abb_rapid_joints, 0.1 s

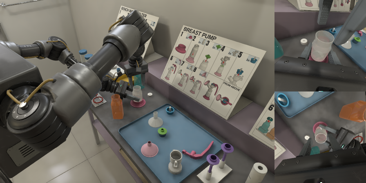R joints 106 -5 -126 68 -60 28 100, 601 -37 126, 0 0 -100, -91 41 0, 54. L joints 74 22 -120 91 17 -17 -101, 605 -35 50, 52 -77 -37, -83 -56 -1, 51. Torso joints 772. Base. Camera -8 -644 710, 57 57 -59, 68 -73 -6
T_ROB_R: MoveAbsJ [105.6,-4.8,-125.7,68.1,-60.0,27.7,99.7], vmax, fine, tool0;
T_ROB_R: g_MoveTo 54.2;
T_ROB_L: MoveAbsJ [73.7,21.5,-119.7,90.9,17.0,-17.0,-100.8], vmax, fine, tool0;
T_ROB_L: g_MoveTo 50.6;
Set_torso [771.7];
Set_base [0.0,0.0,0.0];

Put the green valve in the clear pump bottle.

T_ROB_R: MoveAbsJ [108.3,-1.1,-125.1,74.0,-59.9,26.9,96.1], vmax, fine, tool0;
T_ROB_R: g_MoveTo 51.2;
T_ROB_L: MoveAbsJ [73.7,21.5,-119.7,90.9,17.0,-17.1,-100.8], vmax, fine, tool0;
T_ROB_L: g_MoveTo 40.0;
